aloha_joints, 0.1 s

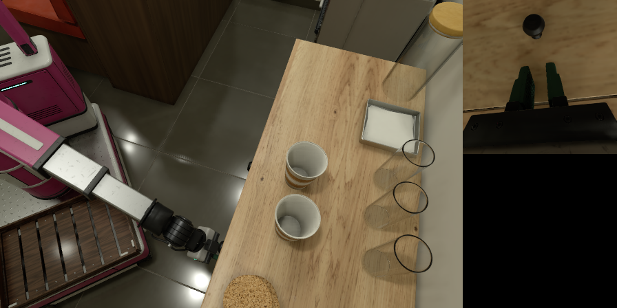R joints -38 70 111 129 9 -31 -13, 601 532 512, 45 45 -77, -71 71 0, 20. Camera 743 506 1467, -42 20 -89, 43 90 0
[-0.660, 1.223, 0.111, 0.129, 0.155, -0.542, -0.230, 0.21]

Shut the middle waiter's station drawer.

[-0.652, 1.227, 0.087, 0.105, 0.169, -0.539, -0.246, 0.47]
